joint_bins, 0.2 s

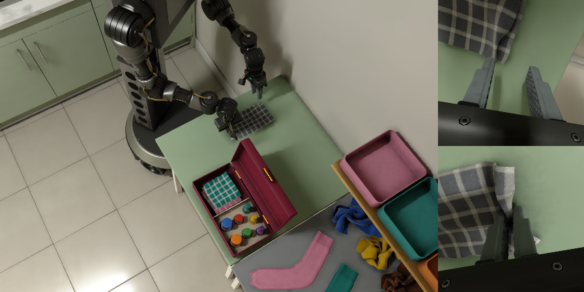R joints 1 -5 -13 86 4 -84 44, 419 -138 24, 6 8 -99, -58 -81 -10, 8. L joints 6 2 -26 88 -21 -74 -74, 457 67 62, 26 -16 -95, -81 49 -31, 36. Torso joints 944. Base. Camera 714 -936 1753, -16 37 -91, 89 46 3

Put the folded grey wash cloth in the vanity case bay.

130 131 122 131 131 122 131 18 128 128 128 128 128 128 128 84 128 128 128 128
